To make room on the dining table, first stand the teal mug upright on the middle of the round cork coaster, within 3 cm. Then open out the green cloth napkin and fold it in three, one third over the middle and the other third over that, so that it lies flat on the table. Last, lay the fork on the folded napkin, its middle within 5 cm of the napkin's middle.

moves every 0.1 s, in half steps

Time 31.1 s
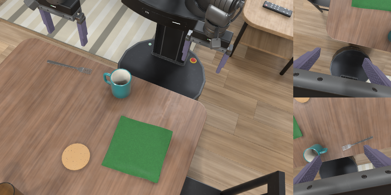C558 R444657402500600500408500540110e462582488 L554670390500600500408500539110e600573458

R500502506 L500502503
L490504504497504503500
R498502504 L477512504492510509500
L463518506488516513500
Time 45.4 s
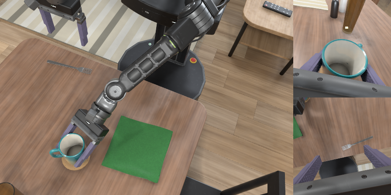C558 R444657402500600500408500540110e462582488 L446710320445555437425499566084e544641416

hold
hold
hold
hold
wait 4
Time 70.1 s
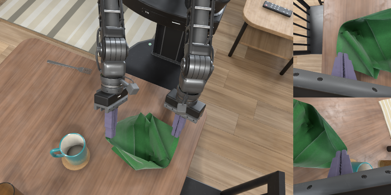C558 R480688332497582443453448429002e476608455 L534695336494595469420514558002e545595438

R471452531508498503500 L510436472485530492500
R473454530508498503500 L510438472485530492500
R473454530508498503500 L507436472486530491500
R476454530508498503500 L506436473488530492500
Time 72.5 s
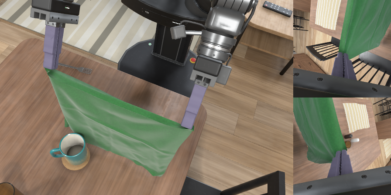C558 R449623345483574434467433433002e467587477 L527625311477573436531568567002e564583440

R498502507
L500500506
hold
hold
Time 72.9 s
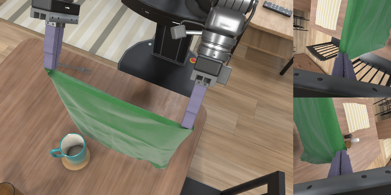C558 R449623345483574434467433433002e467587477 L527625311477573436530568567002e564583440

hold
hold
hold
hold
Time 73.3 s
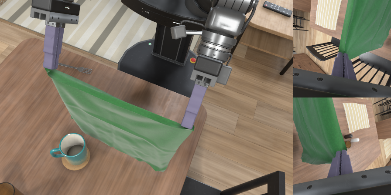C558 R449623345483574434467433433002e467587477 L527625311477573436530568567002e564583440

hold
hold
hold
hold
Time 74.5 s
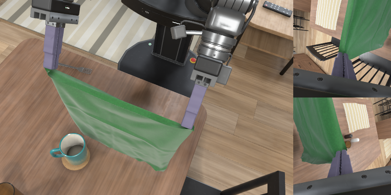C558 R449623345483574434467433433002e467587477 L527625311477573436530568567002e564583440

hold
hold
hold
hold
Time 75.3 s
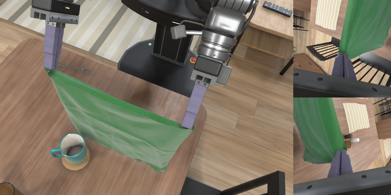C558 R449624345484574435467433433002e467587477 L527625311477573436530568567002e564583440

R514544543504500499500 L516542545504500496500
R519552558506500498500 L522552558506500495500e506492510
R522562564509500498500 L525560564509498495500
R524574567511500498500 L526570568512498495500
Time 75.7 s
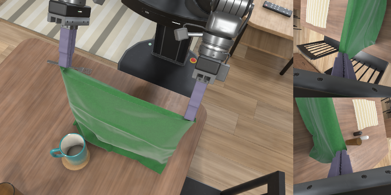C558 R453635355484577438466437430002e466581487 L531636321479577440532564570002e568577448

R527578570513500497500 L527576570513500494500
R527582572514500495500 L528578571513500494500
R528584574514500495500 L528578574515500492500
R528584574514500495500 L528578574515500492500
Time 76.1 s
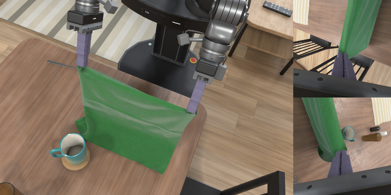C558 R460655372487584447464446424002e466577494 L538656338482584449535554577002e573573454

R527582572514500495500 L527578572516498494500e499504490
R527582572514498495500 L530578573516498494500e495506488
R528584574514498495500 L530578573515500492500e497506484
R530584573514500495500 L530578573513500494500e498508480
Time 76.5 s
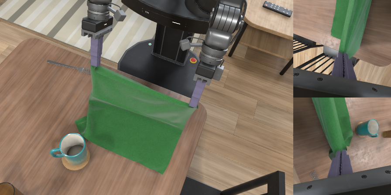C558 R467673387491589456463456418002e466576498 L545674353486590459537543582002e575572456

R528582571516500497500 L527578572513500494500
R527582572516500497500 L528576571515500492500
R527582572514500495500 L528576571516500494500
R527582572513500497500 L528578574514500495500
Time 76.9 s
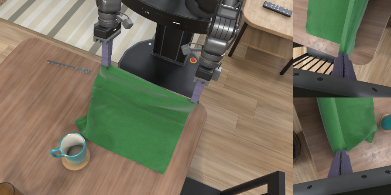C558 R473689401493593465462465415002e466576497 L550690366489594468538533586002e575572455

R528582571513500497500 L530576573513498494500
R527580572514500495500 L530574573515500492500
R527576575514500495500 L528570574515500492500
R528564571513500497500 L527558570512500495500e491518463
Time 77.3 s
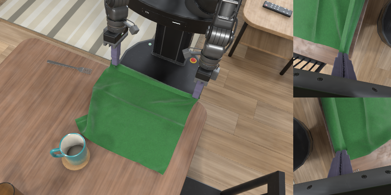C558 R479707416496597474461475412002e468577492 L557707381494597479539522589002e573574452

R524550567511500498500 L527546567510500496500e496516466
R524542567509498498500 L527538567512500495500e502516469
R523538565509498498500 L526534565510500496500e505514472
R521530556510500499500 L522526558509500498500e506514473
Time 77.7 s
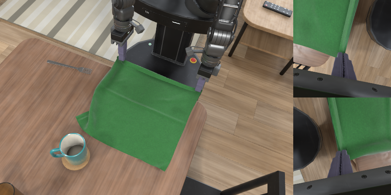C558 R485717430499598482461482410002e471578489 L563717396496599487539514591002e573575449

R517522546507500499500 L517518546507500496500e506512476
R508514527504500499500 L508508527e504512478
L502500511e503510479
Le503510479
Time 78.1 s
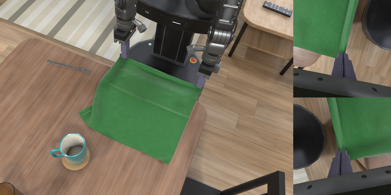C558 R488719436499599485461486409002e472578488 L566720402497599490540510591002e574575449

hold
R498502504
hold
R494494500 L496492496
R487478485501502501500 L490474482
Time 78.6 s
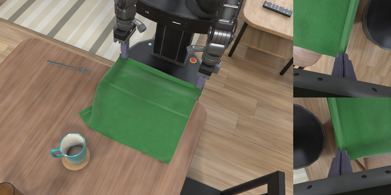C558 R488719436499599485461486409002e471578488 L565719401497599490540510591002e574575449

R479462470503504500500 L482456468501502499500
R474452459504504499500 L474446453501504499500
R468452446504504499500 L468448440501504499500
R463464431504502502500 L465462427503502497500e470526460
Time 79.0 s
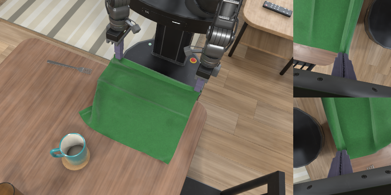C558 R483709426499599488458489410002e466578492 L560709390497600491542509590002e574574451

R461482423504500502500 L462482421e455540441
R458502420506500500500 L460502418503500500500e455552428
R459518424506500500500 L462516421
R466530434 L467528433501500499500
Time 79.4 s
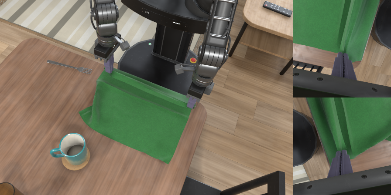C558 R473709406500600493458494409002e462586481 L550709370498600494542506591002e564582441

R471536446501500501500 L473536446
R473544454501500501500 L477542453500500500500
R477546462501500501500 L480544459
R482542468501500501500 L485540468
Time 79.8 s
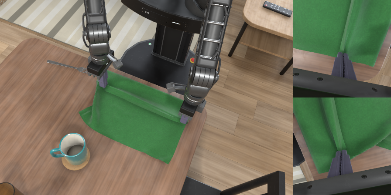C558 R468718396500600496458496409002e461596470 L545718359498600496542505591002e558593431

R487530479500500500526 L490530480500500500526
R492516494 L496516493
hold
hold
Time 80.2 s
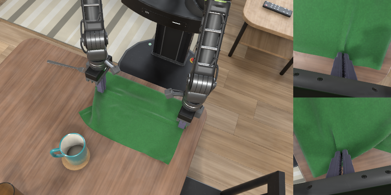C558 R467720394500600496458496409011e460600467 L545720357498600496542505591008e557597427

hold
hold
hold
hold
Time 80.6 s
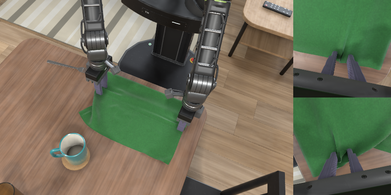C558 R467721393500600495458496409028e460600467 L545720357498600496542505591028e557597427

R499490501 L499490501
R497468497 L496466498
R495454494500504500493 L495452494500498500495
R492464491500514500494 L492462491499490501500e495516488
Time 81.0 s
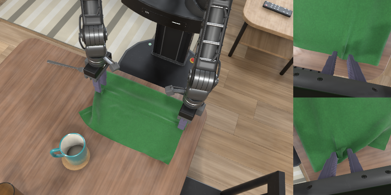C558 R467714392500600495457496410028e460598469 L544714356498600496541505591028e558595429

R489478488499524499500 L490476485498482504500
R491490490499530499500 L488488484498478504500
R494496490497534500500 L490494485500474506500
R494498490496536498500 L488498487500474506500
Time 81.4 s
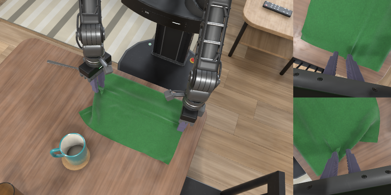C558 R465711389499600494435495424022e462598468 L541711351494600495523506597023e557595429

R491498490496536498500 L488500484498474504500
R489500488496536498500 L487500482497472505500
R491502487497536500500 L488498481498474507500
R491500487497534500500 L490498482498474507500
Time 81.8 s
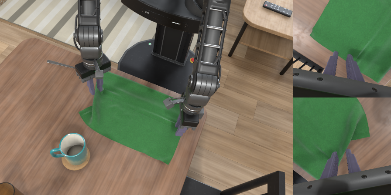C558 R463711385498600492417494445022e464598467 L539711346491599492502508600023e556598427

R491500487496534498500 L490500482498474507500
R492500488496536498500 L488500484500474506500
R489500488496536498500 L487498482498474504500
R489502488497534497500 L487498482497472505500
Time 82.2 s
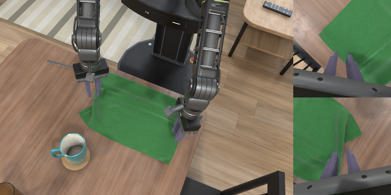C558 R461711381497599490405494470022e466599465 L536711341489599489481508598023e555601426

R489502488499534499500 L488498484498474507500
R491500490497536500500 L490500482498474507500
R492500488496536498500 L490500482497474505500
R489502488496534498500 L488498484498474504500
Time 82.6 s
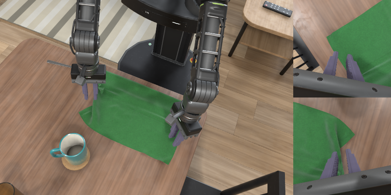C558 R459711378495599490400495497022e468601463 L534710337487598486461508592023e553603425

R489500488497534500500 L488498481500474506500
R489500488497536500500 L490500482498474507500e492546473
R491502490496536498500 L490500482498474507500e491544478
R491500490496536498500 L485498484497474505500e497542476
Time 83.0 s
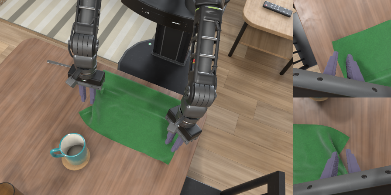C558 R457711374493599489403496525022e470603460 L531710332485597483443506582023e551607424

R489500488496534498500 L490498482498472504500
R489500488496534498500 L490500482500472506500
R489500488497536500500 L490500482498474507500
R492500491497536500500 L490498482497474505500
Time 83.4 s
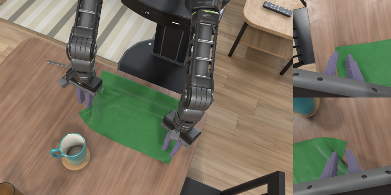C558 R455711371491599489414498551022e473606458 L529710327485597479427503568023e549610422

R492500491496534498500 L490498482497474505500
R489500491496534498500 L488500487498476507500
R491502492499530499500 L491498487498478504500
R493502495499522499500 L495498491498482504500
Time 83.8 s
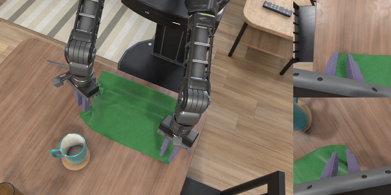C558 R453711368489599490427499569022e474609455 L527710323485596476416501555023e548613422

R496502498497514500500 L495500497500488503500
R497500503499506501500
R500500506500502500500
L501498504497500500500
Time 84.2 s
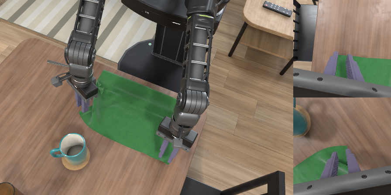C558 R453711367489599490432500574022e475610455 L526710322485596475414500550023e548614421

hold
hold
R492520499500504500500 L498520504500498500500
R486540494500510500500 L497540503500494500500
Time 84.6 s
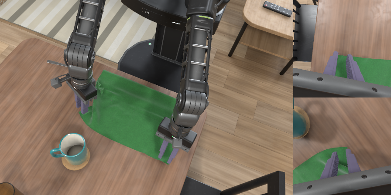C558 R452714366489599490434500575022e475612454 L526713322485596474413500549023e547615421

R486546494500512500500 L497544503500494500500
R489536497499508501500 L498534504500496500500
R494526502499504501500 L500526506
R498520504 L498518504
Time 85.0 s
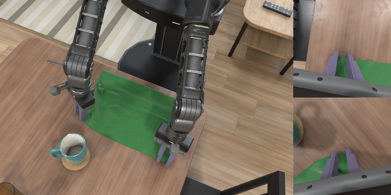C558 R450721364488599491438500579022e474620451 L526721321486596474412500547023e547620419

R504512499 L490510509
R510504494 L484504515
R509504498500500500490 L487504512499500499490
R504504504500500500490 L494504508499500499490
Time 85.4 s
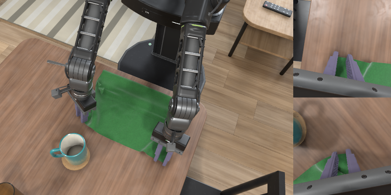C558 R451721362488599491438500579022e475624449 L523721322486595474412500547022e545620420

R501504507500500500490 L498504507500500500490
R499504508500500500492
R501504510500500500494
L501504507500500500493
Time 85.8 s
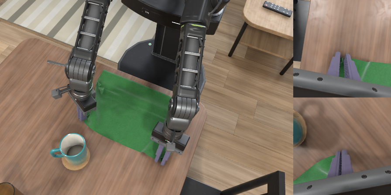C558 R451721362488599491439500579002e475624449 L523721322486595474412500547009e545620420

R499504508500500500495 L501504507500500500494
hold
L500504506500500500495
hold
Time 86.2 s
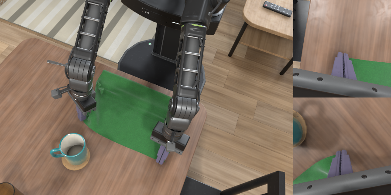C558 R451721362488599491439500579002e475624449 L523721322486595474412500547002e545620420

hold
hold
R498498507499494501500 L501500507
R497490503497488503500 L501492507
R496484498496482504500 L500484506
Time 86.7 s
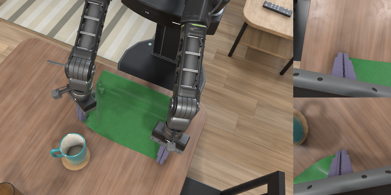C558 R451721361488599490435500576002e475623450 L523720323486595474412500547002e545619420

R496480498496480504500 L501480504
R493484498497480503500 L502482506
R493488495497480503500 L501486507
R495492497496478501500 L500490506
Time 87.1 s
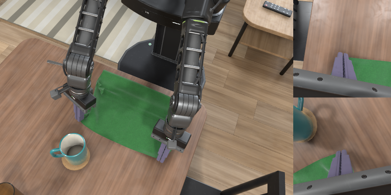C558 R450717359487598486424500565002e474621451 L523717323486595474412500547002e546617421

R495492497494478502500 L500492506e502534485
R495492497494480502500 L500492506e504534480
R495492497497480503500 L500492506
R495494497497480503500 L503492503
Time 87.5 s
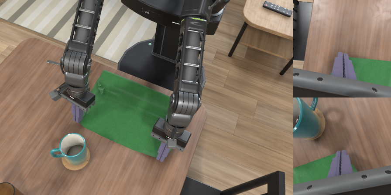C558 R449715357488597481414500552002e472619452 L523715323486595474412500547002e545617422

R496494498497484503500 L501494504
R497494500496490501500
R498498504497494500500 L501498507
R499502508500498500500
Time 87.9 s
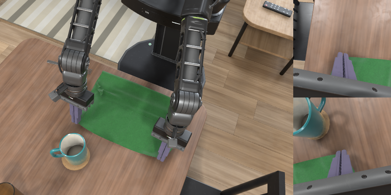C558 R448714355489597478410500544002e471618452 L523714323486595474412500547002e545616422

L500498506
hold
R501498510
R506484522499500499500 L509484519499500499500
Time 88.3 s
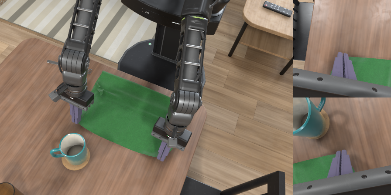C558 R448714356489597478410500544002e471618452 L523714323486595474412500547002e545616422

R512468538497500497500 L518466535499500496500
R519452558496498496500 L525450553499500496500
R525450574495498494500 L533448567499500496500
R533458583496500496500 L539458577499498496500
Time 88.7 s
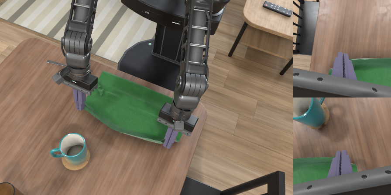C558 R451706364492596475410503543002e470600462 L528706331488595473412502547002e545601431

R537474590499500499500 L539474583e512454535
R538492592497500500500 L539492586500500497500e515462529
R537508590 L539506586e521468521
R533522580499500499500 L534518577
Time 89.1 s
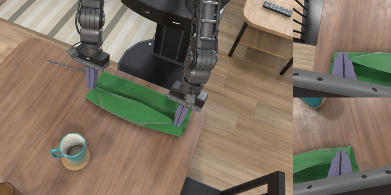C558 R461702386493596472410506543002e473585476 L538702352489595472411504546002e549587443

R529532568 L527530567
R525542561 L525540558
R522546555 L522544552
R519542545 L519540545
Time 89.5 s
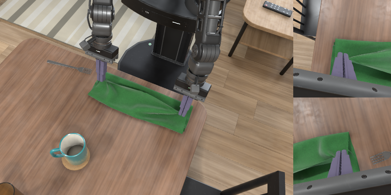C558 R467711399493596471410507543002e476582479 L544711364490596472412504546002e554583445

R513532536499500499525 L512530535499500499525
R506518522 L507518520
R501506510
R500502503 L498500504
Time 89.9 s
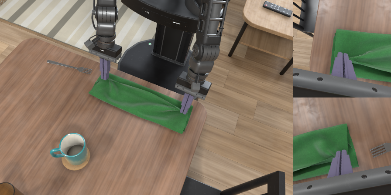C558 R469715404494595471410507543002e477582478 L546715369490595472412505546002e557583444

hold
hold
hold
hold
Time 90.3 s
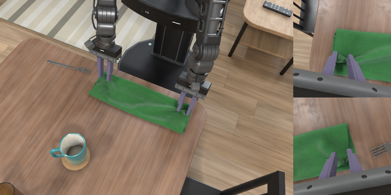C558 R469715404494596471410508543027e477582478 L546715369490595472412504546027e556583444

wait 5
L497498503
hold
hold
hold
R494494484508498501500 L487492485509498498500
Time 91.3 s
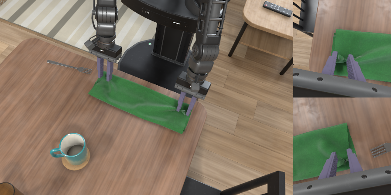C558 R469715404494596471410508543027e477582478 L546715369490595472412504546027e556583444

R488488465516498500473 L476486467516496497473
R486492467516500497500 L478490469516496494500
R490498480516498497500 L486498481514496495500
R495502488516498497500 L491502490514498495500
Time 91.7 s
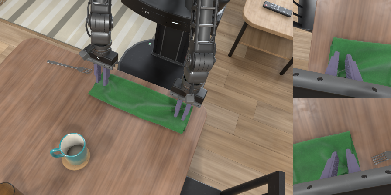C558 R467713397496598483410503543017e474587473 L541713362494598483410502544014e547590442

R496506493514500498500 L495504494513498497500e480550459
R496510498513500499500 L497508497513498497500e485550459
R499512501511498498500 L497510500512498495500
R501520507509498498500 L499520508507498496500
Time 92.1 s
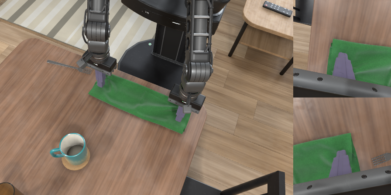C558 R467715395497600492410501543000e473592468 L541715361497600493410500543000e543597438

R505530517 L505528517
R508526530 L513522526
R509514540 L521514535
R510506545 L522506540500500500500
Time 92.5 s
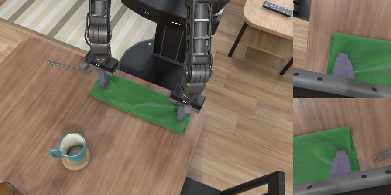C558 R468720401498600495409500542000e473592468 L544720365498600495409500542000e544596438

R511502546 L523500541
R510498547 L526496541
R510496547 L526496541
R510496547 L525494540
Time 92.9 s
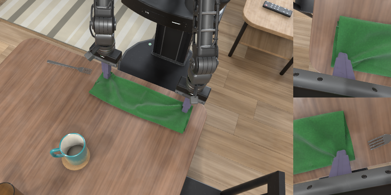C558 R471720409498600495409500542000e474587473 L549720373498600495409500542000e547591441

R510494545 L526490538
R509480540 L522478534e511490501
R506466534 L517466528e511488506
R503460524 L510458520e511490506
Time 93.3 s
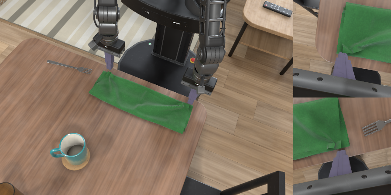C558 R474715419498600495409500542000e475581480 L554715381498600495409500542000e551584446

R502462514 L506460513e508494503
R501476507 L501476507e503504492
R498494504 L500492503e498512480
Le497514476
